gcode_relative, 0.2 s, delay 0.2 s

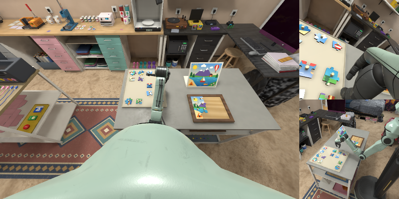R 684 -115 109, 0 -1 -100, 94 -35 1, 11, tips 20 35 148, 21 78 150, 8 52 89, -14 48 80. Base. Head 0 57. Camera 100 -18 755, 54 1 -84, 0 -100 -1

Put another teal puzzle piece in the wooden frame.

G91 G1 X31.6 Y28.8 Z9.1 A-0.3 B-0.1 C3.1 S11.1
